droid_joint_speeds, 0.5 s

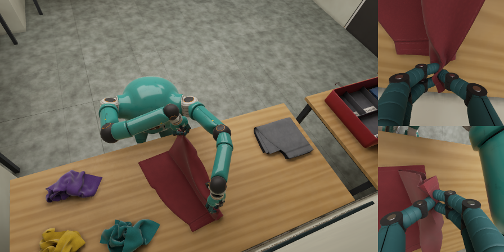R joints 153 28 -61 86 123 -88 -9, 315 177 1046, -13 33 -94, -35 87 35, 0, tips 0 -17 143, 12 -5 144, -12 -4 144. L joints 144 59 -98 51 103 -94 -48, 694 304 943, 14 11 -98, -38 92 5, 0, tips 0 3 145, 12 -10 146, -12 -9 145. Torso joints 279. Base. Camera 985 47 2130, -54 12 -83, 10 99 8

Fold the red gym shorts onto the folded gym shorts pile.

[0.11, -0.18, 0.03, -0.31, 0.01, -0.06, -0.04, 1.00, 0.000, 0.000, 0.000, 0.000, 0.000, 0.000, 0.000, 0.000, 0.000, 0.02, 0.15, 0.05, 0.07, 0.01, -0.02, -0.05, 1.00, 0.000, 0.000, 0.000, 0.000, 0.000, 0.000, 0.000, 0.000, 0.000, 0.000, 0.000, 0.000, 0.000]
